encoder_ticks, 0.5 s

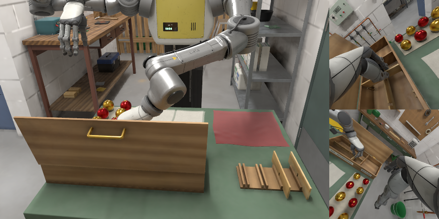R joints 37 86 -12 125 -104 83 -133, 492 -328 322, 0 0 -100, 100 0 0, 104, tips 9 -10 133, 25 112 135, 7 113 135, -11 113 131. L joints 77 16 -74 58 108 -50 -43, 709 -120 77, -2 -7 -100, -5 100 -7, 0, tips 17 -42 134, 27 -56 136, 7 -58 135, -11 -47 60. Torso joints 779. Base. Camera 1345 72 539, -88 -12 -47, -11 99 -3
2473,3031,1906,3473,868,2996,536,104,9,-10,133,25,112,135,7,113,135,-11,113,131,2923,2230,1207,2704,3274,1483,1555,0,17,-42,134,27,-56,136,7,-58,135,-11,-47,60,779,0,0,2048

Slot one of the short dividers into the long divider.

2470,3031,1906,3475,865,2994,537,104,9,-10,133,25,112,135,7,113,135,-11,113,131,2917,2221,1195,2685,3286,1494,1534,0,19,-62,126,22,-43,130,6,-51,132,-11,-46,60,781,0,0,2048
